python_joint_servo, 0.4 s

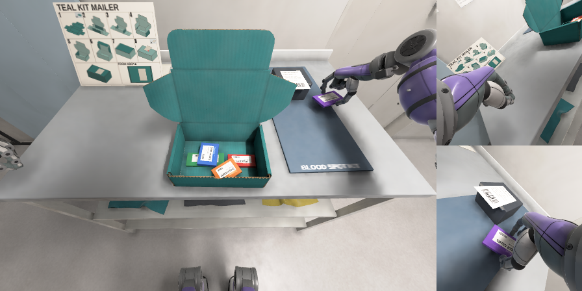R joints 85 46 -27 59 68 -72 -30, 647 -403 871, 0 0 -100, 92 39 0, 34, tips 17 15 120, 15 83 120, 6 45 62, -10 43 56. L joints 4 47 60 112 90 -86 -37, 349 467 914, 16 -8 -98, -88 44 -17, 0, tips 14 -46 123, 21 -51 124, 5 -47 123, -10 -43 56. Torso joints 362. Base. Head 0 54. Camera 179 0 1231, 58 0 -81, 0 -100 0
right.servo_j([1.491, 0.805, -0.476, 1.032, 1.193, -1.249, -0.518])
right.gripper.move(0.034)
right.move_thumb(0.017, 0.015, 0.120)
right.move_index(0.015, 0.083, 0.120)
right.move_middle(0.006, 0.045, 0.062)
right.move_ring(-0.010, 0.043, 0.056)
left.servo_j([0.067, 0.827, 1.042, 1.959, 1.578, -1.497, -0.642])
left.gripper.move(0.000)
left.move_thumb(0.014, -0.046, 0.123)
left.move_index(0.021, -0.051, 0.124)
left.move_middle(0.005, -0.047, 0.123)
left.move_ring(-0.010, -0.043, 0.056)
torso.move(0.362)
base.move(0.000, 0.000, 0.000)
head.move(0.001, 0.951)

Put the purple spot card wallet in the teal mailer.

right.servo_j([1.503, 0.807, -0.476, 1.037, 1.192, -1.264, -0.511])
right.gripper.move(0.019)
right.move_thumb(0.016, 0.020, 0.119)
right.move_index(0.016, 0.072, 0.119)
right.move_ring(-0.010, 0.042, 0.056)
left.move_thumb(0.021, -0.082, 0.100)
left.move_index(0.019, -0.035, 0.116)
left.move_middle(0.004, -0.032, 0.113)
left.move_ring(-0.010, -0.042, 0.056)
head.move(0.003, 0.950)
